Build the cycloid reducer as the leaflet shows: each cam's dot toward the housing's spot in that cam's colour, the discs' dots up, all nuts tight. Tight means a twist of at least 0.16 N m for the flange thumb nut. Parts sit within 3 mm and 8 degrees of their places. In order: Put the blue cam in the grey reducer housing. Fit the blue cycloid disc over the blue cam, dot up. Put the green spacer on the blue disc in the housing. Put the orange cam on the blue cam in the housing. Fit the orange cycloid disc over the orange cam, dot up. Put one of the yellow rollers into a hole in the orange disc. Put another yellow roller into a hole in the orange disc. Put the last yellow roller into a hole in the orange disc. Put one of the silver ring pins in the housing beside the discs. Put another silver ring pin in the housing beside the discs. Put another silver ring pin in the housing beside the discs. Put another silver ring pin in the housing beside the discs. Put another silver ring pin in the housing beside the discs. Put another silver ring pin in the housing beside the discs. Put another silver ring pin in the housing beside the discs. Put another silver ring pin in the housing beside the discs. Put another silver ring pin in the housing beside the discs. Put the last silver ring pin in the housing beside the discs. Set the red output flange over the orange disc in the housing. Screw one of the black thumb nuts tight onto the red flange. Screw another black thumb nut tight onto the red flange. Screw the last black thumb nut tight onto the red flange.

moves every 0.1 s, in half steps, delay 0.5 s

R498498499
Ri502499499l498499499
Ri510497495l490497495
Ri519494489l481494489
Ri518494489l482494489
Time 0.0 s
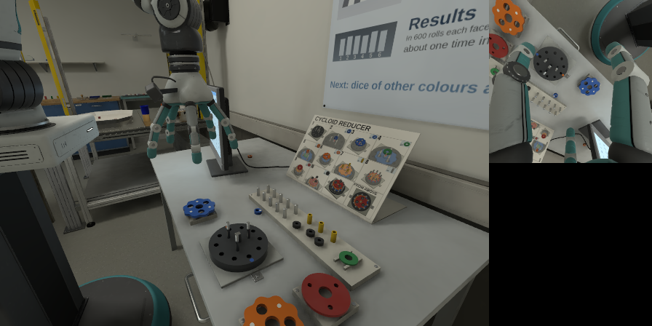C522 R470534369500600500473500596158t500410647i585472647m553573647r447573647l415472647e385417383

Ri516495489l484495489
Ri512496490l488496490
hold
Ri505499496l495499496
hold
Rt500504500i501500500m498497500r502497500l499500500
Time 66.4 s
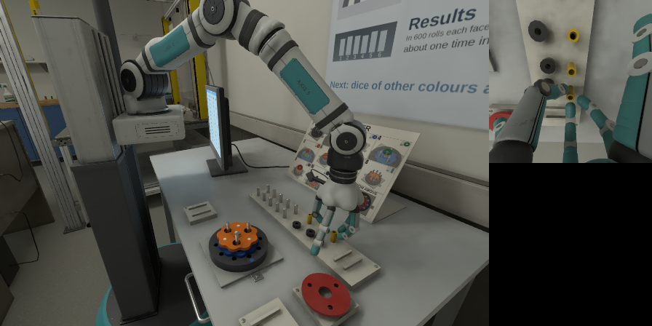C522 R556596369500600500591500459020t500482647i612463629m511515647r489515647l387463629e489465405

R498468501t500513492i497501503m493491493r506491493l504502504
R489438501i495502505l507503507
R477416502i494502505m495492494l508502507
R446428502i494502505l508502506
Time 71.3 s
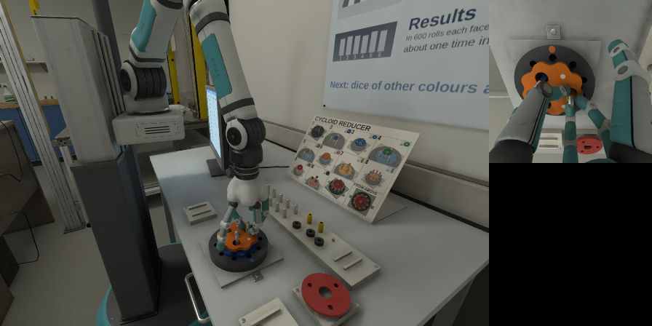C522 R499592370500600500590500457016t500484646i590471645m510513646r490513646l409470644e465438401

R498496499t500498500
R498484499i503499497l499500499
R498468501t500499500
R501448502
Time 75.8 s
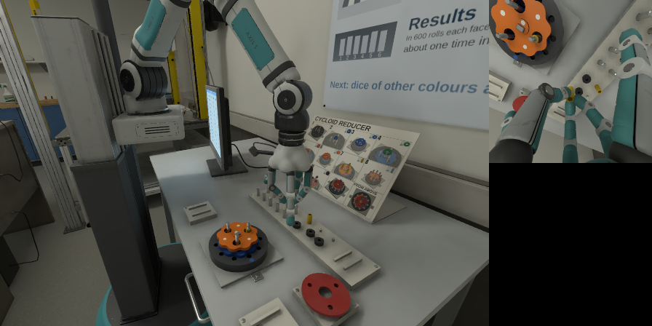C522 R523574375501600500597499524008t500488646i600468639m507510646r492510646l400468639e467434411

R455522496499468502500
R482516499499484502500
hold
hold
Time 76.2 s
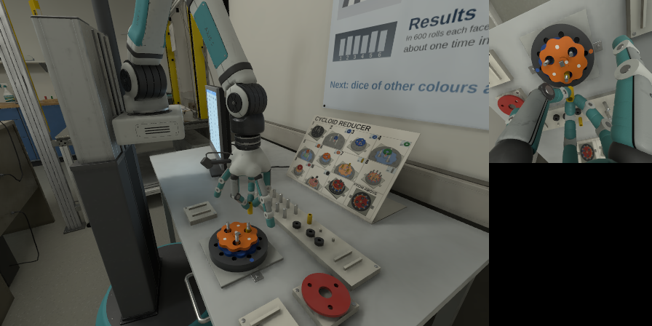C522 R498575372501600500566499575008t500488646i593470643m507510646r492510646l407470644e455427409

R500504500
R498512499
R498514499
R500510500
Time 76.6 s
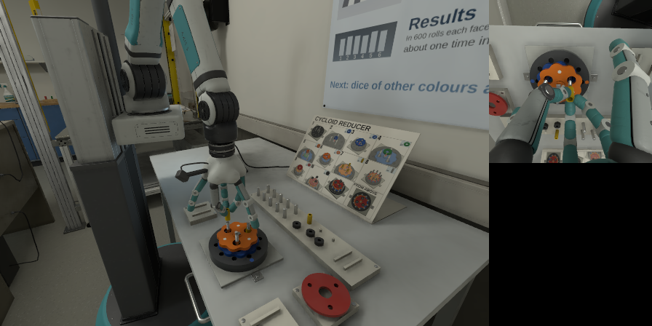C522 R486578370501600500542499591008t500488646i590471645m507510646r492510646l410470645e451427407

R499506502
hold
hold
hold
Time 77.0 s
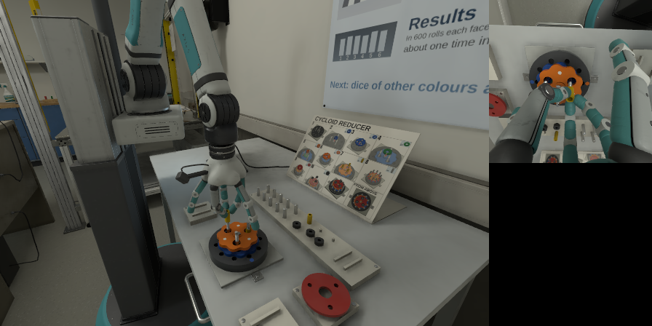C522 R486580370500600500541500591008t500488646i590471645m507510646r492510646l410470645e452428406

R500506500
R500518500m494488492r509490492l501501500
R500534500
R499544502
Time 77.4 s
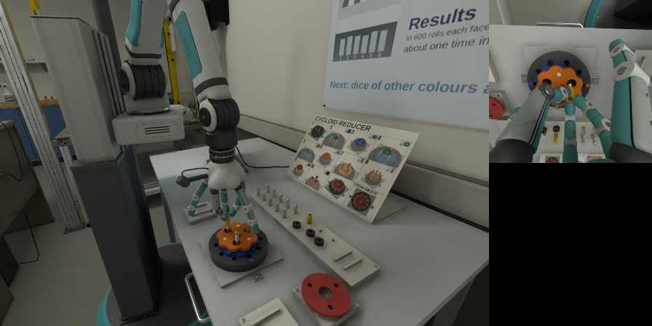C522 R486581370500600500541500591008t500488646i590471645m507510646r492510646l410470645e453429405

R499538502
R498524499
R498510501
hold
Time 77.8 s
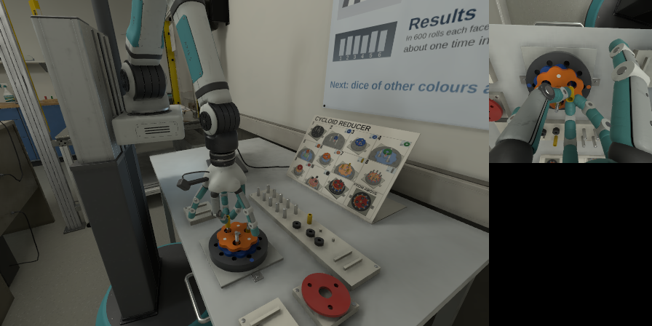C522 R486584370500600500541500591008t500488646i590471645m507510646r492510646l410471645e454430404

hold
hold
Rt500508496m496494497r504495497
Rt500501500m500499500r500499500
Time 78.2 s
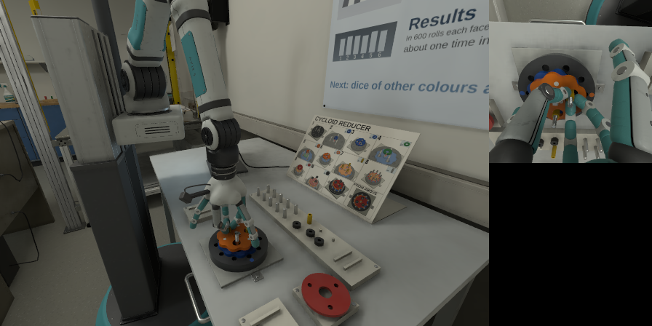C522 R486592370500600500542500591008t500488646i590471645m507509646r493510646l411471645e458435399

Rt500499500m500501500r500501500
Rm501500499r500501499
Rt500499499m501501499r500501499
Rt500499499i501499499l498499499
Rt500495500i503499499m504505500r497504500l497499499
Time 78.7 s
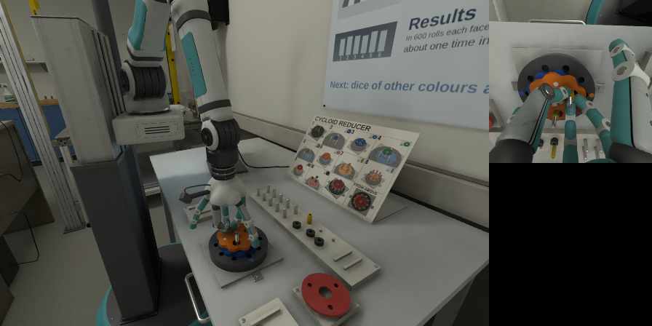C522 R486592370500600500542500591009t500488646i590471645m508510647r492510646l411471645e459435399

Rt500493500i513496493m504506500r496505500l487496493
Ri514495491r497505501l484495490
Ri511496492r498503501l485495490
Ri505498496l489496491
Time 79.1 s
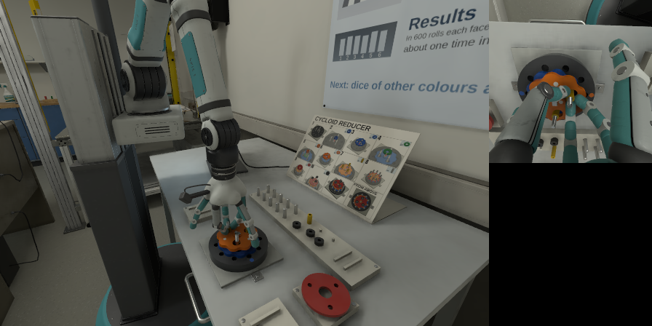C522 R486592370500600500542500591013t500486646i590471645m509511646r491512646l411471645e459435399

Rt500500501i512496490l492497494
Rl495498495
Ri509497492l496499497
R500490500
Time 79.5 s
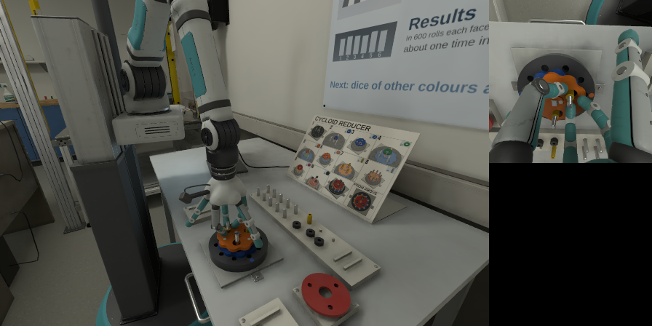C522 R486592370500600500542500591025t500479646i602467639m512516646r488516646l398467638e459435399

R500472500i502499498
R501454502i503499497
R505440503
R530446510i502500498
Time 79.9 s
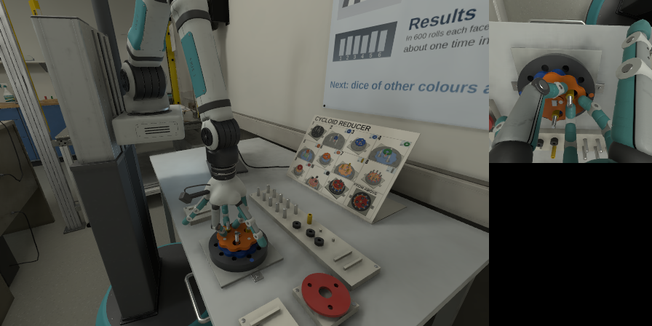C522 R486592370500600500542500591026t500479647i610464632m513517646r488517646l389464630e459435399

R569472521
R604494530
R626500538i503499497
R638500541500502500500
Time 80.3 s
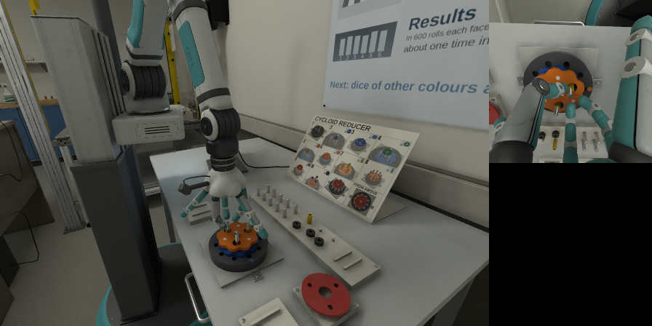C522 R486585370500600500542500591026t500479647i612463630m513517646r488517646l387463629e456432402

R639500544i503499497
R634508542
R626526538
R600538529
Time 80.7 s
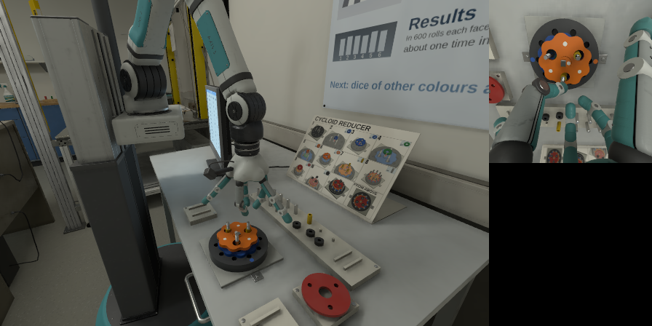C522 R504579375500600500542500591026t500479647i611464631m513517646r488517646l387464629e459430409

R559538518
R525524507
R506508502
hold
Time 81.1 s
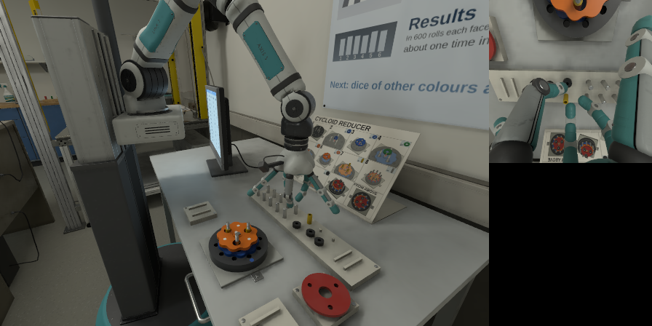C522 R537582386499600500542501591026t500479647i612464630m513517646r488517646l387464629e478442415

hold
hold
hold
hold
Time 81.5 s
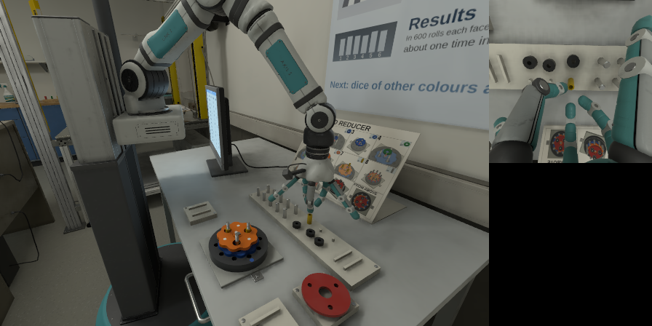C522 R546588389499600500542501591026t500479647i612464630m513517646r488517646l387464629e484449415

R496498499
hold
R498498499
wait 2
R498504501
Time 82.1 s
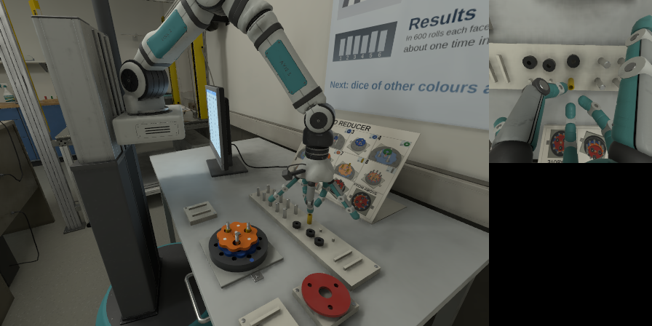C522 R546588389500600500542500591026t500479647i612464630m513517646r488517646l387464629e484449415

R496512501
R496526499
R498534499t500502499i501499499r501499500
R498528501t500506499m498497500r503496500
R498516501t500505500
R498506499t500504500i501500499m497497500r503496500
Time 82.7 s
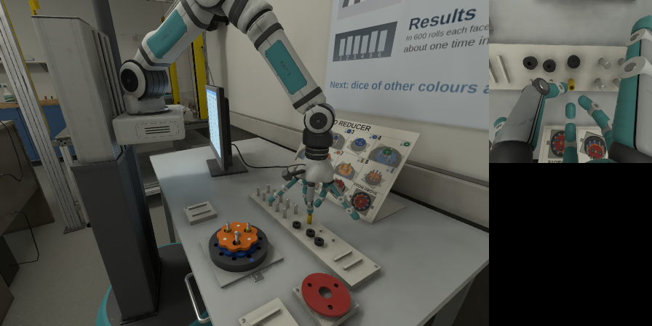C522 R546589388500600500542500591026t500479647i612464630m513517646r488517646l387464629e484449415

Rt500504500m497497500r503496500
Rt500505500m497497500r503496500
Rm498496500r503496500
Rt500505500m498496500r503495500
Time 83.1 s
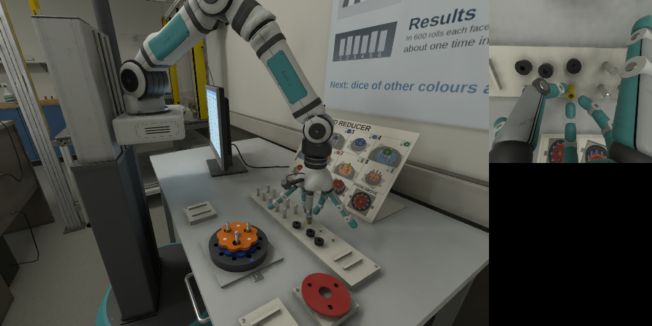C522 R545595388500600500542500591024t500481646i612463630m512517646r488516647l387464629e486453414

Rt500501499m500499500r501498499
Rt500507496i500500499m496496497r504494496l502500502
R498498501t500513491i497501502m493491493r507490492l505501504
R498484501t500517489i494502505m491489491r509488490l507502506
